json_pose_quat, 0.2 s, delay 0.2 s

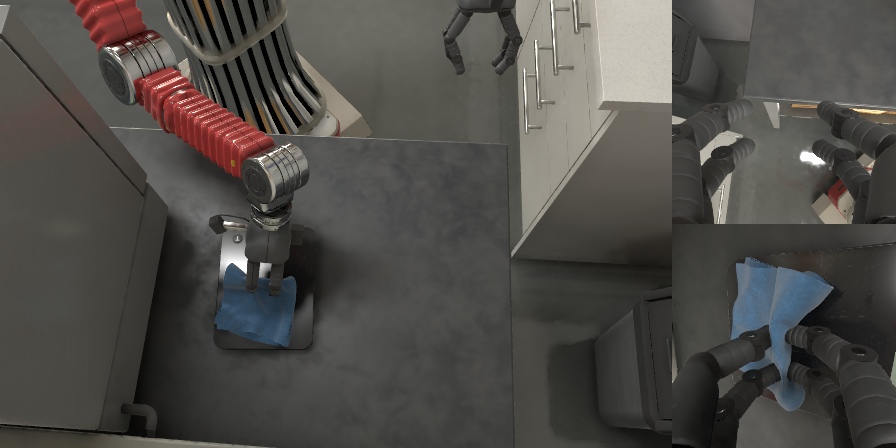R 681 -371 63, 20 -43 -88, -71 56 -44, 0, tips 18 -10 146, 18 6 145, -18 8 147, -18 -8 146. L 651 141 150, 44 -40 -81, -67 -74 0, 50, tips 18 33 147, 18 -33 147, -18 -33 147, -18 33 147. Camera 990 -412 1040, -29 19 -94, 65 76 -5
{"right": {"position": [0.681, -0.371, 0.063], "rotation": [0.003, -0.401, 0.882, -0.246], "gripper": 0.000, "thumb": [0.018, -0.010, 0.146], "index": [0.018, 0.006, 0.145], "middle": [-0.018, 0.008, 0.147], "ring": [-0.018, -0.008, 0.146]}, "left": {"position": [0.651, 0.141, 0.150], "rotation": [0.113, 0.888, -0.340, 0.290], "gripper": 0.050, "thumb": [0.018, 0.033, 0.147], "index": [0.018, -0.033, 0.147], "middle": [-0.018, -0.033, 0.147], "ring": [-0.018, 0.033, 0.147]}}

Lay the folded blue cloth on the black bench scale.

{"right": {"position": [0.653, -0.347, 0.046], "rotation": [0.006, -0.407, 0.894, -0.187], "thumb": [0.018, 0.025, 0.123], "index": [0.018, -0.038, 0.109], "middle": [-0.018, -0.039, 0.108], "ring": [-0.018, 0.037, 0.109]}, "left": {"position": [0.650, 0.142, 0.150], "thumb": [0.018, 0.033, 0.146], "middle": [-0.018, -0.033, 0.146], "ring": [-0.018, 0.034, 0.146]}}
